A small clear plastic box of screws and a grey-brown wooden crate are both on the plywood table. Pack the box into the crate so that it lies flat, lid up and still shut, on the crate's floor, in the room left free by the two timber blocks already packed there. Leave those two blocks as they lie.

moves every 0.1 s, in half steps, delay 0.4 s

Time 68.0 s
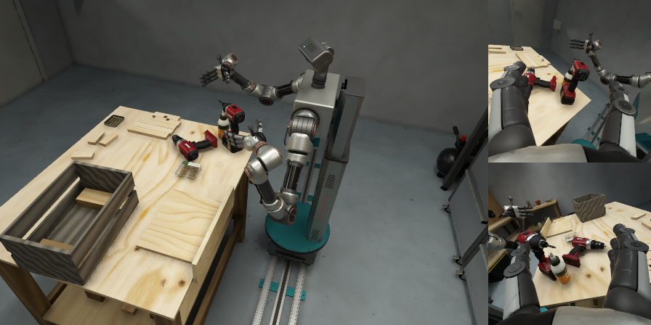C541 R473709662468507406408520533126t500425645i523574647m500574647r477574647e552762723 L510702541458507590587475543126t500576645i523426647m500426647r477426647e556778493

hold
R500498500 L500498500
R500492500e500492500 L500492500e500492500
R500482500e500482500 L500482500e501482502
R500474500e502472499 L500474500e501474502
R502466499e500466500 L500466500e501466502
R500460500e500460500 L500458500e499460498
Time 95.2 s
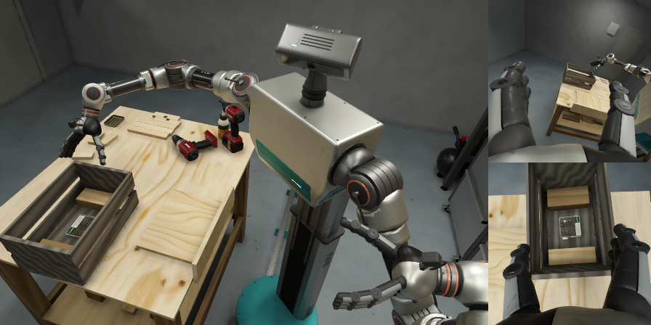C541 R364703488485579441403500524126t500424645i523574646m500574647r477574647e443655565 L553634338403507524522475594126t500576645i523426647m500426647r477426647e619710344

hold
hold
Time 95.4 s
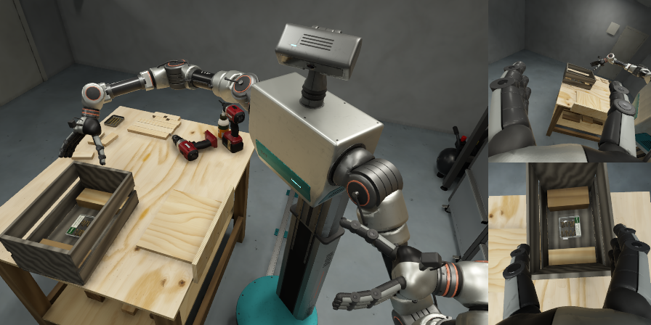C541 R363703488485579441403500524126t500424645i523574646m500574647r477574647e443655565 L553634338403507524522475594126t500576645i523426647m500426647r477426647e619710344

hold
hold
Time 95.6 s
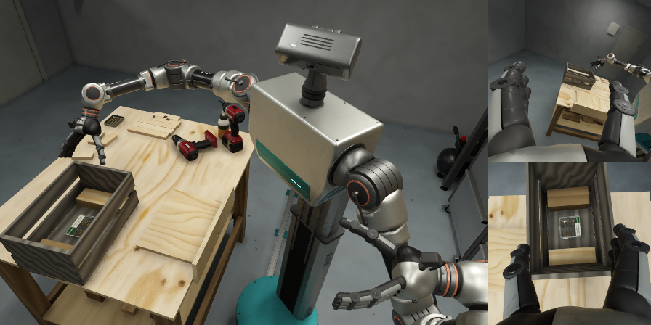C541 R363703488485579441403500524126t500424645i523574646m500574647r477574647e443655565 L553634338403507524522475594126t500576645i523426647m500426647r477426647e619710344

hold
hold
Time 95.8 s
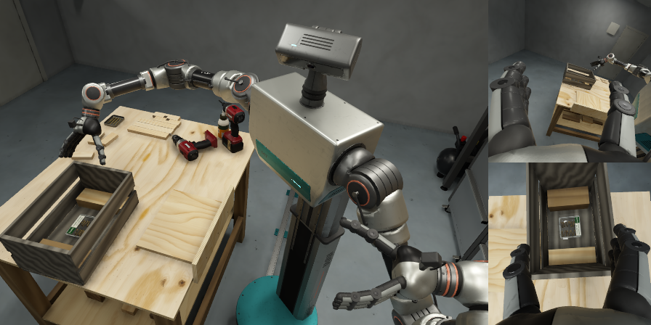C541 R363703488485579441403500524126t500424645i523574646m500574647r477574647e443655565 L553634338403507524522475594126t500576645i523426647m500426647r477426647e619710344

hold
hold
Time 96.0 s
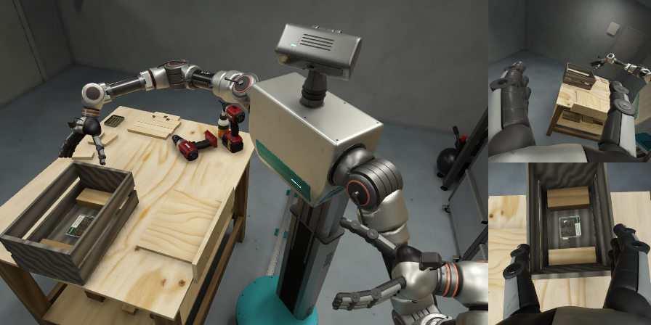C541 R363703488485579441403500524126t500424645i523574646m500574647r477574647e443655565 L553634338403507524522475594126t500576645i523426647m500426647r477426647e619710344

done
